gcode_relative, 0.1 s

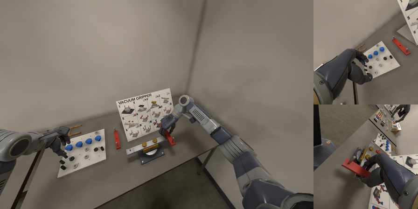R 524 -99 127, 0 0 -100, -34 94 0, 22, tips 15 29 124, 23 66 125, 6 66 125, -10 43 56, -22 42 51. L 397 388 239, 0 0 -100, -92 -39 -1, 42, tips 15 -18 125, 24 -75 126, 6 -75 126, -10 -40 66, -21 -39 59. Base. Camera 120 -5 678, 79 -5 -61, -7 -100 0

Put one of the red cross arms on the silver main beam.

T1 G91 G1 X0.1 Y0.2 Z-2.0 A0.0 B-0.1 C-0.2 S6.9
T2 G91 G1 X0.0 Y0.0 Z0.0 A0.0 B0.0 C0.0 S42.2
